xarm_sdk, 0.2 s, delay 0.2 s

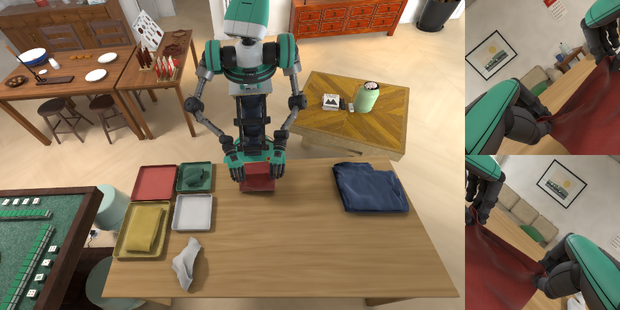R 674 -69 127, 51 17 -84, 80 27 54, 0, tips 16 34 125, 21 49 125, 4 45 125, -12 47 122, -27 49 109. L 667 79 129, 52 -13 -84, -82 21 -54, 0, tips 15 -33 124, 21 -48 125, 4 -46 126, -12 -47 122, -28 -49 109. Base. Camera 1277 -26 1108, -61 -8 -79, -1 100 -9
right.set_servo_cartesian([673.8, -69.2, 126.9, 147.2, 0.1, 108.8])
right.set_gripper_position(0)
right.move_thumb(15.9, 34.0, 124.6)
right.move_index(21.4, 49.2, 125.3)
right.move_middle(4.2, 45.1, 124.9)
right.move_ring(-12.3, 47.2, 121.8)
right.move_little(-27.2, 49.1, 108.9)
left.set_servo_cartesian([667.4, 79.1, 128.5, -147.4, 0.2, -104.1])
left.set_gripper_position(0)
left.move_thumb(14.9, -33.0, 124.4)
left.move_index(21.3, -47.7, 124.7)
left.move_middle(4.2, -46.1, 125.5)
left.move_ring(-12.4, -46.9, 121.6)
left.move_little(-27.9, -49.1, 109.3)
base.move(0.0, 0.0, 0.0)

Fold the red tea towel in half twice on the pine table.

right.set_servo_cartesian([638.3, -74.8, 112.0, 144.8, 0.2, 108.8])
right.move_thumb(15.9, 43.5, 121.4)
right.move_index(20.3, 41.7, 122.5)
right.move_middle(4.5, 43.9, 124.3)
left.set_servo_cartesian([626.9, 73.9, 113.6, -144.9, -0.1, -104.1])
left.move_thumb(16.4, -48.1, 120.0)
left.move_index(20.3, -39.3, 121.7)
left.move_middle(4.7, -43.4, 123.4)
left.move_ring(-12.3, -47.3, 122.0)
left.move_little(-27.8, -49.4, 109.3)
